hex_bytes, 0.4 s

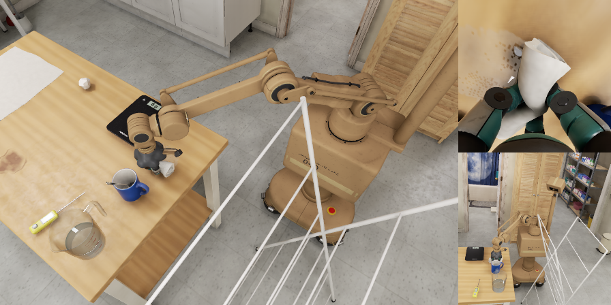R -268 970 582, 0 100 0, -55 0 -83, 15, tips 0 -16 120, 16 9 123, -16 9 123. Camera 1855, 0 84 55, 100 0 0

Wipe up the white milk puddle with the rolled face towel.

83A5277FC800800800FF5800800800800800800800800800
